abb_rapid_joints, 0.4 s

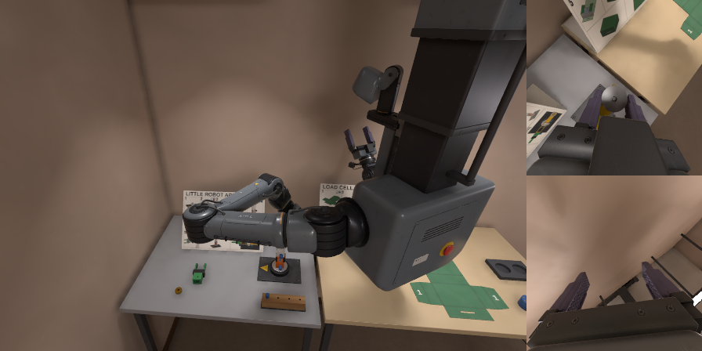R joints 0 -5 3 132 -6 5 -1, 502 -247 600, 68 0 73, 0 100 0, 94. L joints 76 56 -84 130 -61 -1 74, 361 99 274, 1 -51 -86, -100 -4 1, 43. Torso joints 486. Base. Camera -361 591 1017, 79 -35 -50, -40 -92 1
T_ROB_R: MoveAbsJ [0.2,-5.1,3.4,132.0,-5.8,4.9,-1.5], vmax, fine, tool0;
T_ROB_R: g_MoveTo 94.0;
T_ROB_L: MoveAbsJ [76.1,56.1,-83.8,130.5,-61.0,-0.7,73.9], vmax, fine, tool0;
T_ROB_L: g_MoveTo 43.4;
Set_torso [485.8];
Set_base [0.0,0.0,0.0];

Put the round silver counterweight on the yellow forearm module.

T_ROB_L: MoveAbsJ [74.9,56.0,-84.3,129.9,-60.2,-1.8,72.7], vmax, fine, tool0;
T_ROB_L: g_MoveTo 33.6;
